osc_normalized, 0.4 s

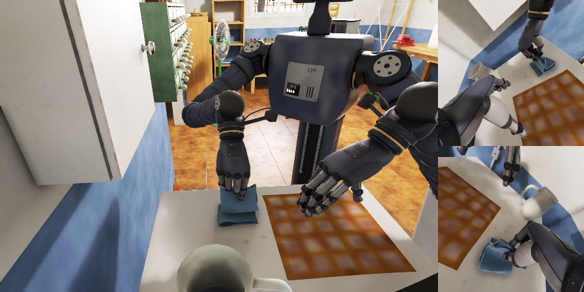R 533 65 916, 2 3 -100, 71 70 3, 0, tips 15 33 125, 17 50 125, 6 45 63, -10 43 56, -22 42 51. L 498 260 986, 4 -3 -100, -79 62 -5, 96, tips 15 12 123, 21 -106 124, 4 -106 125, -13 -107 122, -28 -104 102. Camera 923 362 1321, -64 -60 -48, -67 74 -2

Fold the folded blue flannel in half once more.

[0.002, 0.003, -0.012, 0.012, -0.009, -0.001, 1.00, 0.000, 0.000, 0.000, 0.000, 0.000, 0.000, 0.000, 0.000, 0.000, 0.000, 0.000, 0.000, 0.000, 0.000, 0.000, 0.000, 0.000, 0.000, 0.000, 0.000, 0.000, -1.00, 0.000, 0.000, 0.000, 0.000, 0.000, 0.000, 0.000, 0.000, 0.000, 0.000, 0.000, 0.000, 0.000, 0.000, 0.000]
